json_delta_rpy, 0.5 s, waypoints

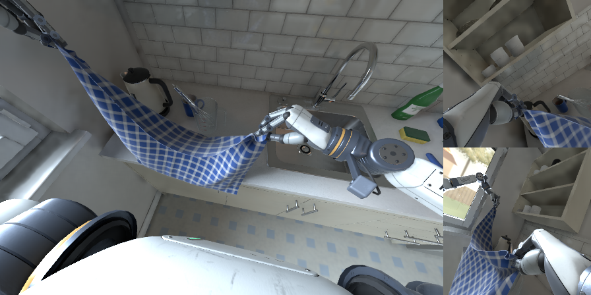R 349 -41 1224, 13 73 -68, 45 56 69, 0, tips 15 41 125, 21 50 126, 4 48 126, -12 47 122, -27 49 109. L 391 438 1371, 38 -9 -92, -92 0 -38, 0, tips 15 -47 124, 28 -50 126, 3 -49 126, -13 -47 122, -28 -49 109. Head 11 58. Camera 108 13 1518, 52 10 -85, 19 -98 0

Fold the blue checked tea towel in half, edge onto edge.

{"right": {"position": {"x": 6.1, "y": -45.4, "z": 91.3}, "rotation": {"roll": -0.7, "pitch": 8.8, "yaw": -3.2}, "thumb": {"thumb_x": 4.0, "thumb_y": 28.5, "thumb_z": -13.3}, "index": {"index_x": -1.8, "index_y": -15.7, "index_z": -6.3}, "middle": {"middle_x": 0.6, "middle_y": -7.7, "middle_z": -4.4}, "ring": {"ring_x": 0.0, "ring_y": 0.4, "ring_z": 0.0}, "little": {"little_x": 0.1, "little_y": 0.0, "little_z": 0.0}}, "left": {"position": {"x": -12.7, "y": 3.7, "z": 26.8}, "rotation": {"roll": -0.4, "pitch": 0.2, "yaw": 0.5}, "thumb": {"thumb_x": 3.2, "thumb_y": -24.2, "thumb_z": -10.8}, "index": {"index_x": -9.0, "index_y": 14.9, "index_z": -6.6}, "middle": {"middle_x": 1.5, "middle_y": 8.5, "middle_z": -4.7}, "ring": {"ring_x": 0.1, "ring_y": -0.9, "ring_z": -0.1}}, "head": {"pan": 0.1, "tilt": -0.1}}
